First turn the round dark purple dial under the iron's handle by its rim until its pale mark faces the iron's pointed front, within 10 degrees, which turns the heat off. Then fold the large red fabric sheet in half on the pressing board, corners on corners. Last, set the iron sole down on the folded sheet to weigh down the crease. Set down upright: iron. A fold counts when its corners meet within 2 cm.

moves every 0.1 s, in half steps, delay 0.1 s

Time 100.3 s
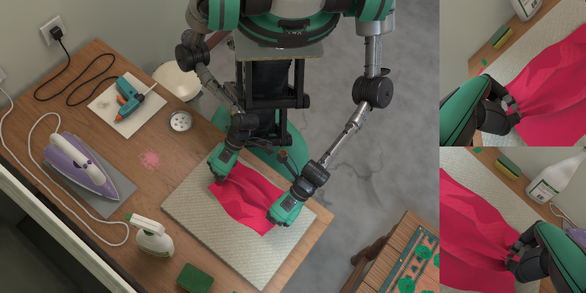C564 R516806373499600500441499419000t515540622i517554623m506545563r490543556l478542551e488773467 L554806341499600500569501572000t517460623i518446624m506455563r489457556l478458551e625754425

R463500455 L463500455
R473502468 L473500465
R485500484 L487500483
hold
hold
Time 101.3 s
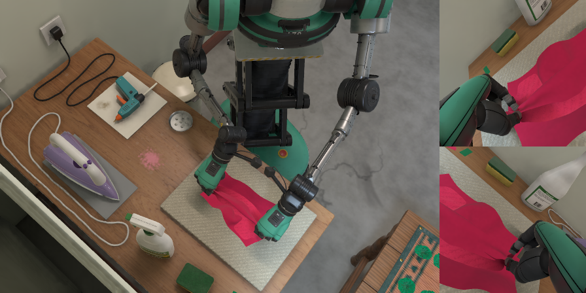C564 R508806363499600499441499419000t515540622i517554623m506545563r490543556l478542551e486773461 L546806332499600499569501572000t517460623i518446624m506455563r489457556l478458551e612747418

Rt500480502i499519502m500499505r500498505l500498505 Lt499520501i498481501m500501506r500502506l501502505
Ri499516501m500500502r500499503l500499504 Li498483501
Ri499507500m500500502r500500502l500500502 Li499493500m500500502r500500503l500500502
Rt500498500 Lt500502500m500500502r500500502l500500502
Rm500500504l500500502 Lm500500504r500500502
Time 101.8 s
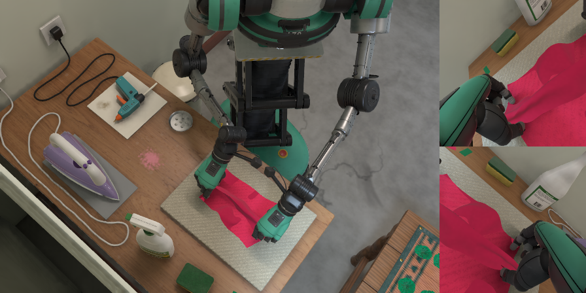C564 R508806363499600499441499419023t515521624i515573625m506544570r490541563l478540557e486773461 L546806332499600499569501572023t515480624i515427625m506457570r490459562l479460557e612747418

Rr500500502 Lr500500502l500500502
R500498500 L500498500r500500502
Rr500499501l501500501
R500496500r500499501 L500496500t500499500i500501500
R500496500 L500496500t501494499i501506499m500500499r500500499l501500499
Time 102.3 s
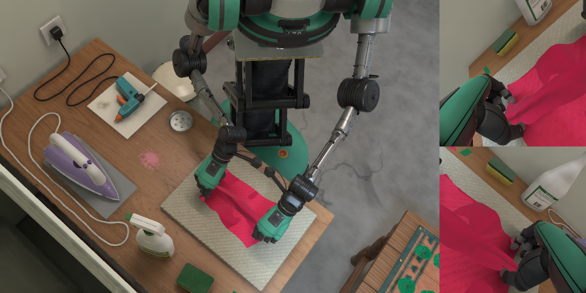C564 R508806363499600499441499419023t515520624i515574625m506543574r490541566l479539559e486773461 L546806332499600499569501572023t515480624i515427625m506457574r490460566l478461559e612747417

R500494500 L500494500t501490499i501510499m500500497r500500497l501500497
R500494500 L500494500
R500492500 L500492500t500496500i500504500m500500497r500500497
R500492500 L500492500m500500497r500500497l500500498
R502492499 L500492500m500500497l500500498
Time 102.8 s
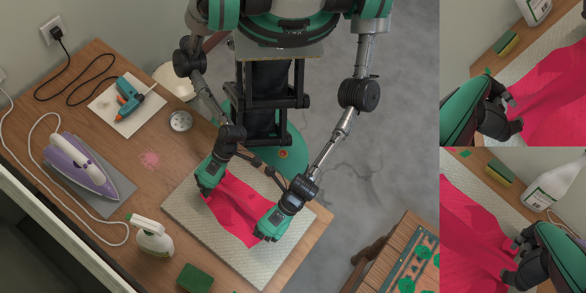C564 R508805363499600499441499419023t515520624i515574625m506543574r490540566l479539559e486773461 L546805332499600499569501572009t516471623i516436624m506457571r490460563l479461556e612747417

R500492500 L500492500t499505501i499495501m500500501r500500501l500500501
R501492502 L500492500t499509501i499491501m500500503r500500503
R500494500 L501492502t499508501
R500494500 L501494502m500500502r500500502l500500502
Lm500500502r500500502
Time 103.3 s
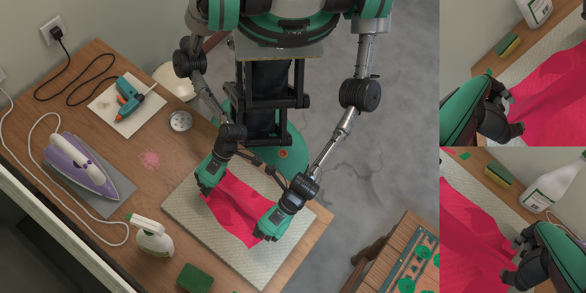C564 R508803363499600499441499419023t515520624i515574625m506543574r490540566l479539559e487773460 L546803332499600499569501572020t515478624i515428625m507457571r490460563l479461557e613747417

Lm500500502r500500502l500500502
Lm500500502r500500502
hold
Rt500498500i500501500 Lt500501500
R506498508t500497500i500502500 L502496506t500503500i500497500
R511494517i500502500 L505494514499498498500
R514498522 L508500517
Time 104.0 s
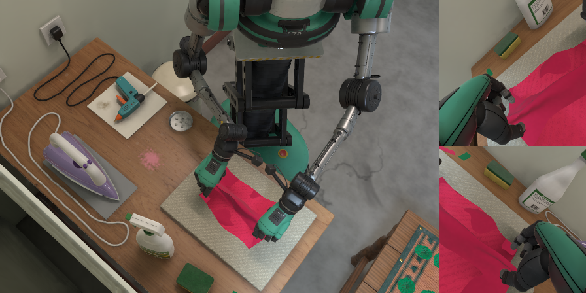C564 R508803363499600499441499419024t515520624i515574625m506543574r490540566l479539559e487773460 L546802332499600499569501572023t515480624i515426625m507457574r490460566l478461559e613747417

R513506520e494498515 L505506516
R508514514 L505514509
R502516506 L500514503
R501514502 L498512501
R500506500
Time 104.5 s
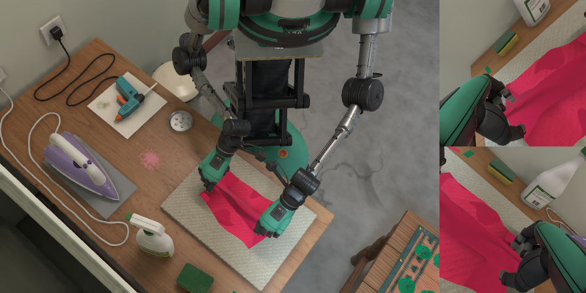C564 R510804368499600499441499419027t515518624i515576625m506543574r490540566l479539559e486772463 L548803335500600499569501573027t515483624i515423625m507457574r490460566l478461559e616750420

hold
hold
hold
R500504500 L500502500
R500506500 L500504500
R500508500 L500506500
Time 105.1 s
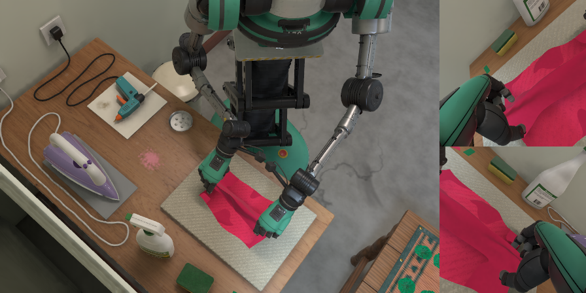C564 R510805368499600499441499419027t515518624i515576625m506543574r490540566l479539559e486772463 L547805335500600499569501573027t515483624i515423625m507457574r490460566l478461559e616750420

R500508500 L500506500
R500510500 L500506500
R500510500 L500506500
L500506500
R500510503500500500500 L500506500
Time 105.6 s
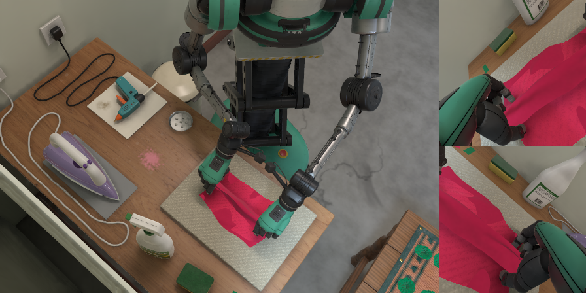C564 R510807367499600499441499419027t515517624i515576625m506543574r490540566l479539559e486772464 L547806335500600499569501573027t514483624i515423625m507457574r490460566l478461559e615750420

Rt500500501 Lt501500500
Ri501501500
R500510500t500499501 L502506499
hold
Li500501500
Rt500498500i499499500 Lt501500500
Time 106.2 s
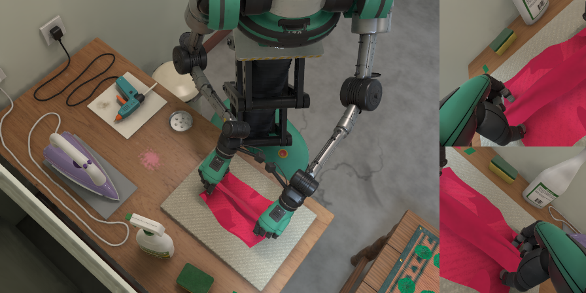C564 R510807368500600499441499419027t515518624i516577625m506543574r490540566l479539559e486772464 L547806335500600499569501573027t514483624i515423625m507457574r490460566l478461559e615750420

L500508500
R498508501
Lt502500500
Rt501498501
Li501500500
hold
hold
Rt500497500
L500510500
Lt502499501
hold
L501510502i500499500
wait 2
Rt500497500
R500510500503500500500 Lt502499500
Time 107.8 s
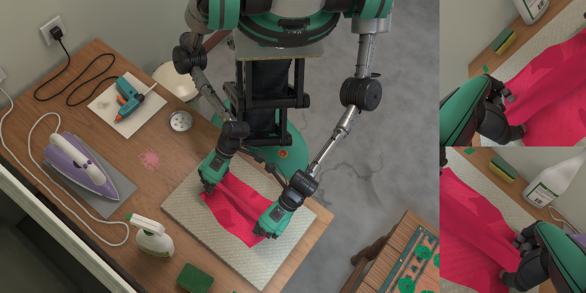C564 R510807368500600499441499419027t515518624i515576625m506543574r490540566l479539559e486772464 L547806335500600499569501573028t515483625i516423625m507457574r490460566l478461559e614750420

hold
Rt500497501 L500508500
Lt502499499
hold
Ri501501500 Li499500500
hold
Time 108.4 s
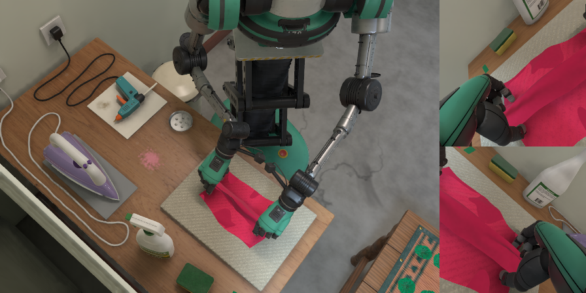C564 R510807367500600500441500419027t515517625i515576625m506543574r490540566l479539559e486772463 L547806335500600499569501573028t515483624i515424625m507457574r490460566l478461559e614750420

Lt502498500
Rt500491500i500506501 L503508500t502505500i500494500
Rt500484499i500513500 Lt502512501i500486500
Rt500477499i500520500 L502510499t502515501i500483500
Rt500478498i500523499 Lt502517500i500485499
Rt500492499i501524498 L503512500t501516500i500497500
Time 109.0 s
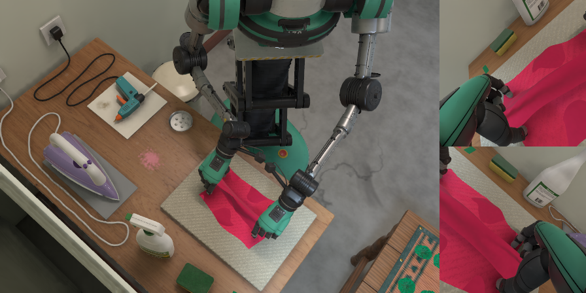C564 R511807368500600499441499419046t515501624i515580626m506543574r490540566l479539559e487772464 L547806335499600498569502573039t516488625i515410625m507457574r490460566l478461559e614750420

R496508498t500503500i501520497 Lt501515499i500503500
Rt500505501i501508499 L504512502t500513499i500505501
R499506498t500512502i500487502m500500499r500500499l500500499 Lt500512498
R499506498t500520502i500475502m500500497r500500497l500500497
R500508500t500524501i500472501 Lt499501500i500503500
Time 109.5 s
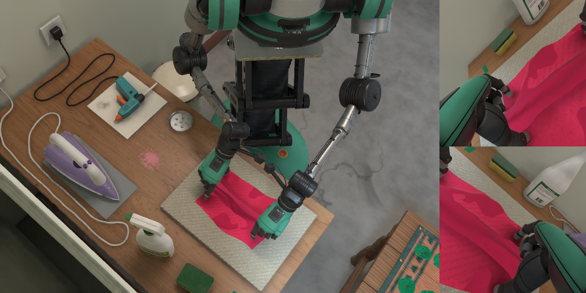C564 R510807368500600500441500419059t515497624i516597625m506544574r490540566l479539559e487772464 L547806335500600499569501573049t516498624i515410626m507457574r490460566l478461559e614749419

Ri501477500m500500497r500500497 Lt500486501i501511500m500500498r500500498l501500499
Rt501513500i501487500m500500497r500500497l501501498 Lt500476501i501519500m500500497r500500497l501500497
Rt501511499i501491499m500500497l501501498 Lt500474499i501520499m500500497
Rt501503499i500498499m500500497r500500497l501501498 Lt500480499i501514499m500500497r500500497
Rt500500499i499500499m500500497r500501498l500500498 Lt500490499i500504499m500500497r500500497l501500498
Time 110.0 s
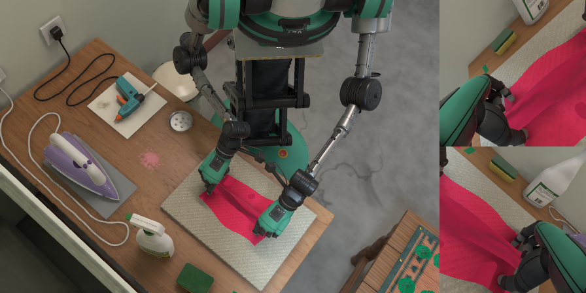C564 R511807368500600499441499419036t515511625i516579626m506544569r490540561l479540555e487772464 L547806335500600499569501573033t515489624i515425625m507457571r490460563l479460557e615750420

Rt500501500i499500500m500500501r499501500l500500501 Lt500497500i500496500m500500497l500500498
Rm500500503r499500503l500499503 Lm500499498r500499498l500499498
Rm500500504 Lm500499501r500499501l500500501
Rt501502500m500500503r500500503l500499503 Lm500500503r500499502l500500502
Rm500500502r500500502 Lm500500504r500500503l500501503
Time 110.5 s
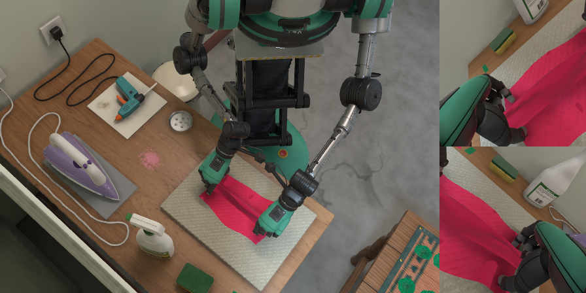C564 R511807368500600499441499419036t514510624i515579625m506544570r490540563l479540557e487772464 L547806335500600499569501573031t515487624i516425625m507456569r490459561l479460555e614750420

Rm500500502
Lr500500502l500500502
R497508500500500500500i500499500 L500508500498500501500m500500501
R496500498497500502500 L500498500496500505500
R494492495489500509500 L500492503489500511500
R491486492478500517500 L498488507480500520500t500501500i500496500m500500502r500500502l500500501
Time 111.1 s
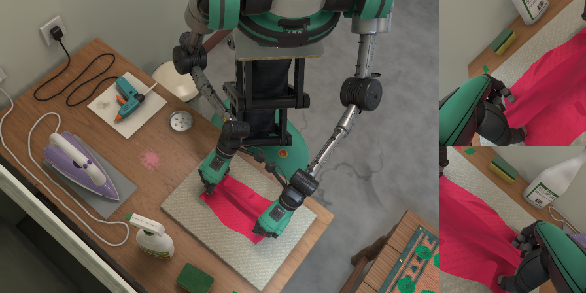C564 R510807368499600498442498419036t515510624i515578625m506544573r490540564l479539558e486772464 L547806335499600498569502573031t515486624i516423625m507456572r490459565l479460558e615750420

R494484495471500522500t500497500i500508500m500500502r500500502l500500501 L497488512474500525500t500508500i500490500
R497488500469500522500t500491500i500513500 L499488516472500526500t500510500i500489500
R502492503469498522500t500491500i500512500m500500501 L503492513471500528500
R504496505467498523500 L505498509471500528500
R505498506473500518500 L506502505477500520500
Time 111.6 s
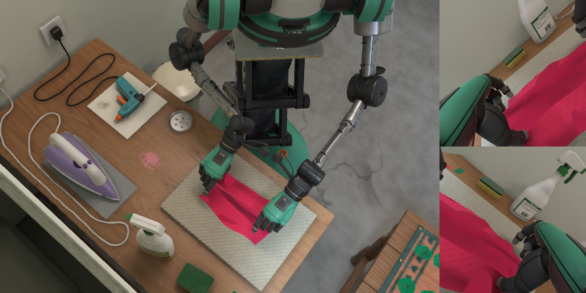C564 R509804366482595476445470422046t515505624i515589625m506543574r490540566l478539559e483771469 L546803337479595478565531569044t515493624i515413625m507456574r490459566l478460559e625759430

R502504503487500510500 L505506504
Rt500498500 L500508500497500502500
Rt501497500
Lt500502500
R501508504 L504508502
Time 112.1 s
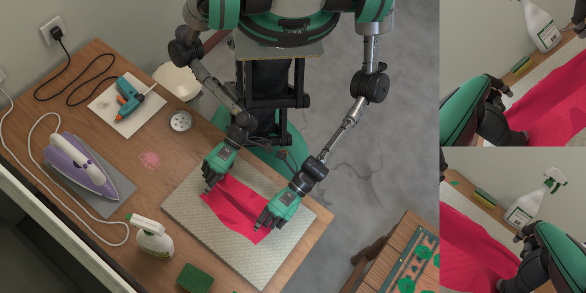C564 R509802366475590465448457426049t514504624i515591625m506543574r490540566l478539559e483771471 L547802338470590468562543565045t515494624i515412625m507456574r490459566l478460559e628761435

R509506511 L509508508
R515506519t501496500 L513506513
R520506523t501493500 L513504517t500505500
R519504525t501491500 L516504521t500507500
R519504525t501490500 L516506521
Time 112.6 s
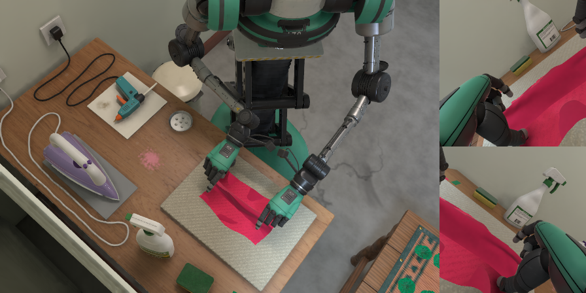C564 R511803369475590465448457426044t515508625i515591625m506543574r490540566l478539559e484771473 L548802340470590468562543565042t515491624i515412625m507456574r490459566l478460559e630762437

R518506524t501489499 L515506519t500508500
R520508523t500489499 L516506518t500508500
R516508521t500488498 L514506515t500509500
R510506513t500486498 Lt500509499
Rt500485498 Lt500510499
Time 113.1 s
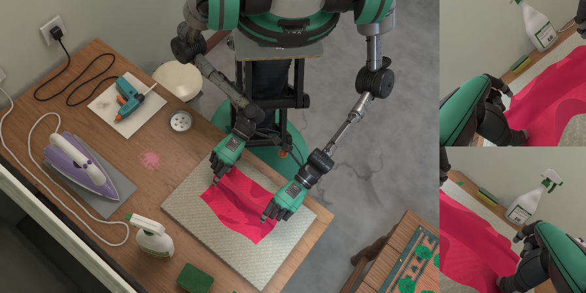C564 R516802374475590464448456427045t516507625i515591625m506543574r490540566l478539559e485771476 L552802344470590468562544565043t515492625i515412625m507456574r490459566l478460559e634763441

Rt500485498 L501508502
Rt500485498 Lt500511499
R506508508t500485497 L504508505
R513508517t499485497 L507506510t500511499
R518506524t500485497 L511506511t500511499
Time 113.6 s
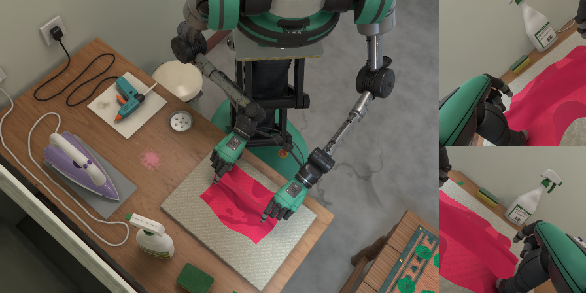C564 R516802375475590464448456427048t515504624i515591625m506543574r490540566l478539559e486771476 L552802344470590468562544565044t515493624i515412625m507456574r490459566l478460559e634763441

R519506525 L513506513t500511499
R516506521 L511508511
R510506513t501487498 Lt500510499
Rt501488497
Rt503489498
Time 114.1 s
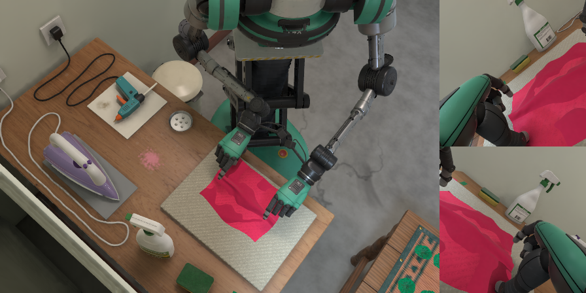C564 R520802379475590464448456427052t515500624i515591625m506543574r490540566l478539559e487771479 L554802347470590468562544565046t515495624i515412625m507456574r490459566l478460559e636764443

Lt501510499
R501502502t500502501i500494500 L501502502t500499500i499507500
R501492502t499510501i500489500 L503492500t500491500i499513500
R498482497505502496500t499512501i500488500 L503482498505500496500t500490500i500513500
R493474488513502490500t499511500i500488500 L503472490511500491500t500489500i500512500
R488470481520502487500t500510500i500488500 L499468486518500484500t500490500i500505500
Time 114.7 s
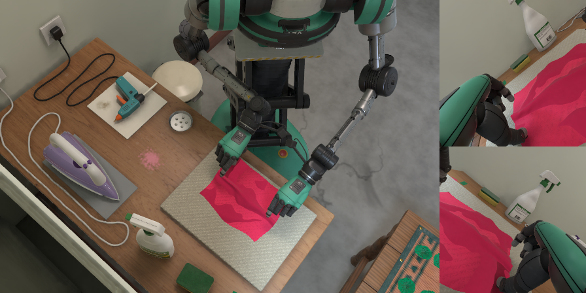C564 R519800379476591467447459426038t515509625i515580625m506543574r490540566l478539559e487771479 L555800346472591470563541566032t515487624i515424625m507456574r490459566l478460559e637763443

R487472480525500483500t500510500i500493500 L499468483523500480500t500491500i500504500
R489478483520500487500t500510500i500495500 L502474486519500483500t500495500
R495488491511500491500t500509500i500497500 Li501507499m500500499r500500499
Rt500501499i500494499r500500499 L502498499i500501500m499500500
Rt501500500i500498500r501500500 Lt500499500
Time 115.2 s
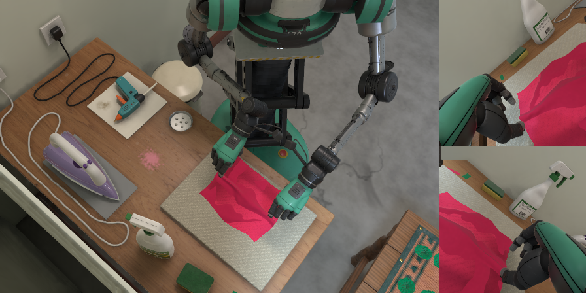C564 R518795376486597481443477421019t515522624i515570626m506543574r490540566l478539559e491773474 L555794344483597483567524571019t515478624i515432625m507456574r490459566l478460559e634759434

Rt500501500i500499500r501500500 Lt501491498i501506499m500500499r500500499l501500499
R496506501506500498500t500501500r500500501 L494504499505500496500t501492499i501506499
R490516503515498491500i500502500r499500500 L489514499515498486500t500497500i500502500m500500499
R488524504521496484500t500499500i500504500e488500491 L487522500521498481500t500506501i499493501m500500501r500500501l500501501
R488526504522496483500t500498500i500504500e482498486 L489524499521498479500t499508501i499491501
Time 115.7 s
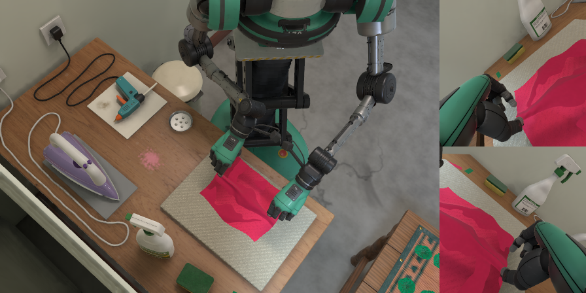C564 R517797376490599488443484419019t515523624i515569625m506543574r490540566l478539559e491773474 L554796344489599489567516572011t516472624i516435624m506456573r490459565l479460558e631758432

R491526502517498487500e487500487 L492526499518498484500
R496526501511500491500e498500494 L494526499510500490500
R498526501508500497500e501500502 L498528501t500501500
R500520500 L500522500
R500514500500500500500 L501516502500500500500
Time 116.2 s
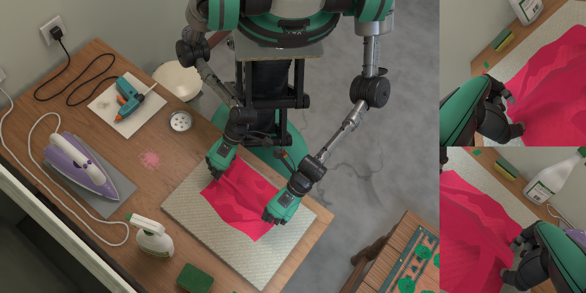C564 R516804377499600499443499418022t515521624i515572625m506543574r490540566l478539559e489773472 L553803344499600499568502574022t515479624i515427625m506456574r491459566l479461559e625756427

R501508502
hold
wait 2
R500502500 L500500500
R500504500 L500504500
R500508500 L498506501
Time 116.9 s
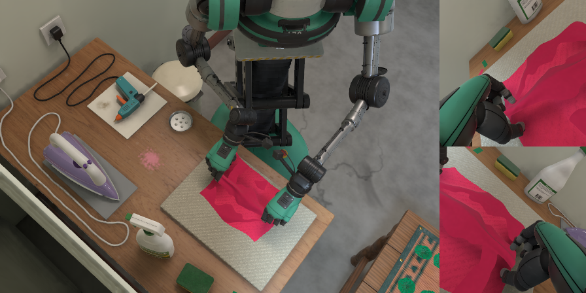C564 R516805377499600499443498418022t515521624i515572625m506543574r490540566l478539559e489772473 L553805344499600499568501574022t515479624i515427625m506456574r491459566l479461559e625756427

R500508500
R500508500 L500502500
R500508500 L500504500
R500510500 L500506500
hold
